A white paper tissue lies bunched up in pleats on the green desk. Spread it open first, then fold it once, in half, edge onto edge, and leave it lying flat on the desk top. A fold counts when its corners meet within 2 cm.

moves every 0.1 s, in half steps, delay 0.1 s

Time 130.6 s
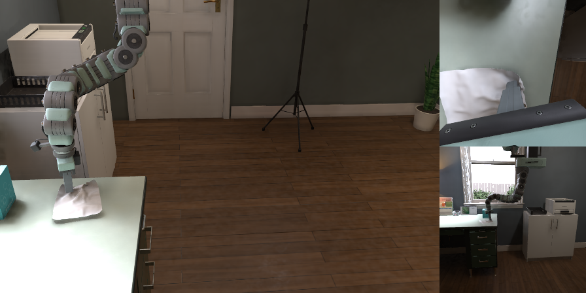C529 R379698528491599508454489588000e378622576

R502502498506436498500
R500506498504454498500
R500514500502476498500
R500514498502490500500
R500510500500496500514
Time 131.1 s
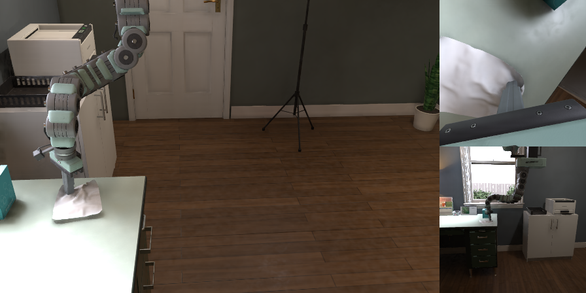C529 R379700528490599509422487561000e379623575

R498504502500500502509
R494502506502500502517
R492500508502500502500
R492502508502500502521
R492500508502502504500
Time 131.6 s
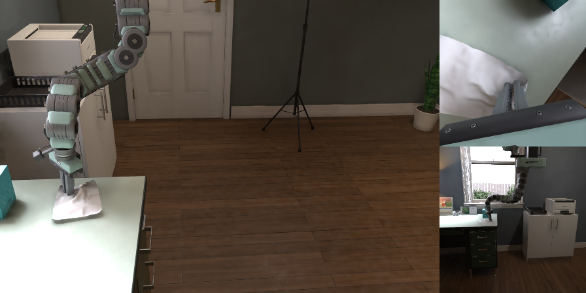C529 R378701528488599509422485560008e379624575

R492500506502502504527
R492500506502500502500
R494500506502500502521
R494502508502500502500
R494502508502500504512
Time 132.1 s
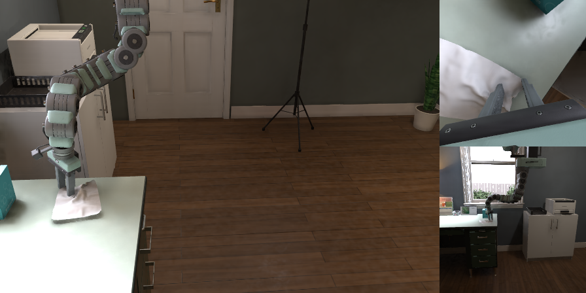C529 R375700530486598511422482560043e379623576

R494502508
R496502508504500502500
R496502506
hold
hold
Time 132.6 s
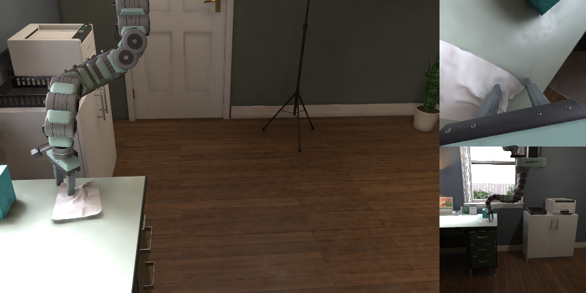C529 R374699531485598513422480560052e379623576

hold
hold
hold
hold
hold
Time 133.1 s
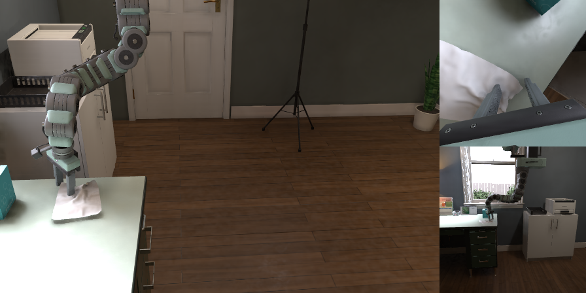C529 R374699531485598513422480560052e379623576

R498490502496502496500
R498478502490502490493
R496470502488500486500
R498470500490500486474e468494528
R498478500492500488500
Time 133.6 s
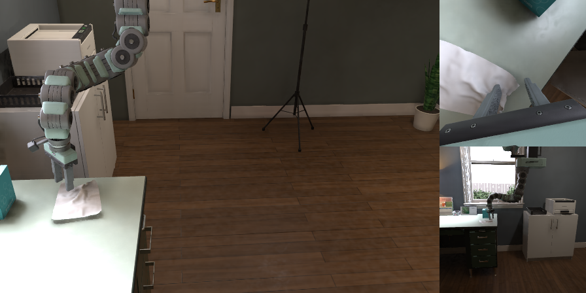C529 R374696532490599507422488561052e374621580

R496490502494500492464
R496498504498500494500
R496498504498500496473
hold
R498500504
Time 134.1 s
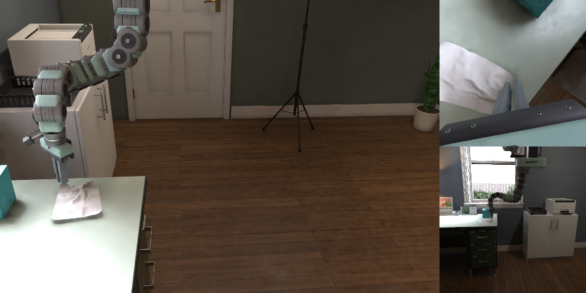C529 R373692532497600502421496561004e370620585

R500500500500500498500
R498500500
R496508502498500498500
R492516504498500498500
R490524508498500496500
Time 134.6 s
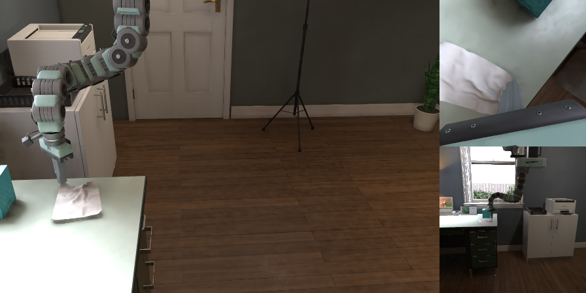C529 R372693533498600502421497561000e369621586

R490526504
R492528504498502498500
R494524500
R496518500498500500500
R498512500
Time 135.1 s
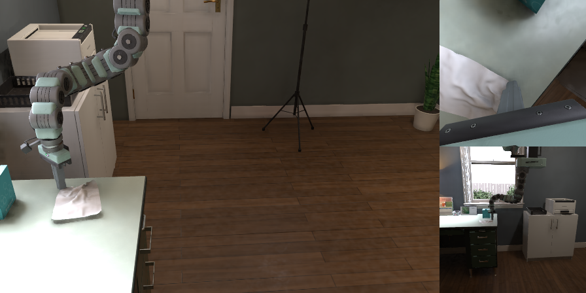C529 R370700534501600501421500562000e368624588

R500506500
hold
hold
hold
R504488498500506500500
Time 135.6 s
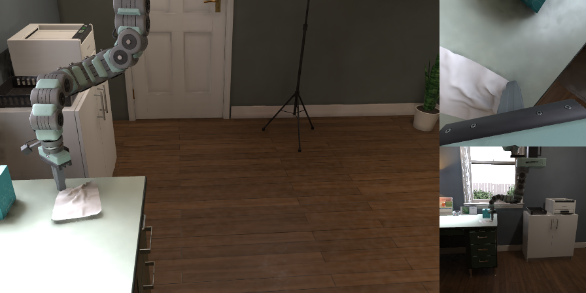C529 R370701534500600500421500561000e369625589

R508472496500514500500
R514462494500524500500
R520464494502532500500
R534474493506544502500
R546486495508554502500e520490470
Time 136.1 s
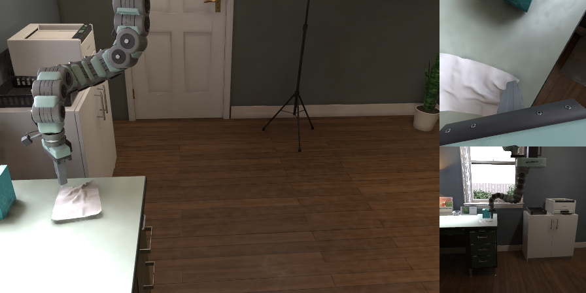C529 R373693533500600500435500576000e369622587

R554494495508560502500e524488470
R554496497508562502500e528498468
R554496495508562502500e527500466
R550498495508558502500e524494470
R538498495508546502500e520492474
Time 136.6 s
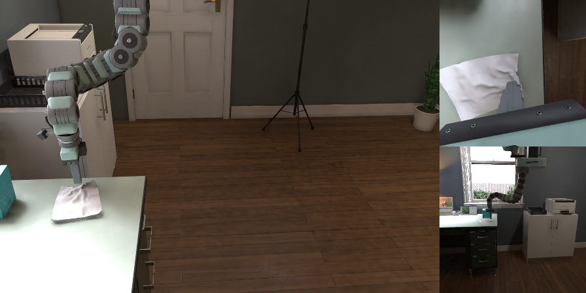C529 R387692531500600507484493598000e375621580

R526496498506530502500e514494482
R512498500502514500500e506496490
R504500500500504500500
hold
hold
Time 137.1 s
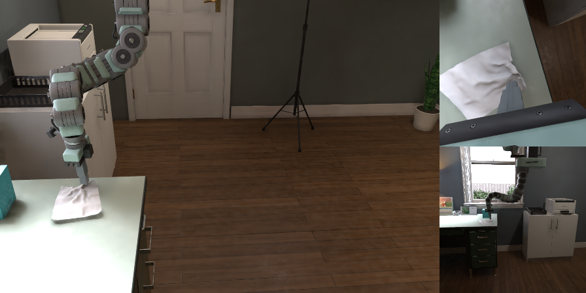C529 R392692531501599510503490599000e378619576

hold
R508508502502504500500
R516518504502508500500
R518526504502510500500
R514530504502508500500
